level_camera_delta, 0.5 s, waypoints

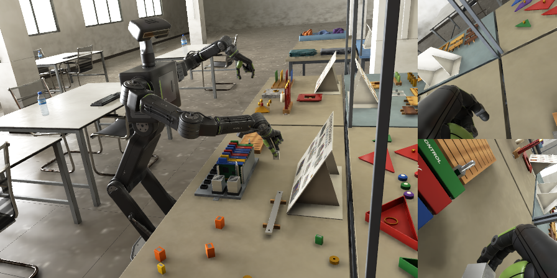R 240 676 1487, 36 93 -9, 25 0 97, 19, tips 16 30 124, 24 64 125, 7 64 125, -9 40 61, -21 40 54. L 171 420 2003, 0 100 -1, -100 0 -2, 35, tips 15 -12 124, 15 -81 126, 6 -43 74, -10 -41 66, -22 -39 59. Base. Camera 756, -4 36 93, 100 10 0

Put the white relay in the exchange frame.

R501486500500500500485t502521492i498489497m499488495r499502496l500502497 L500500500500500500499t500500500m500500500r500500500l500500500 B500499499
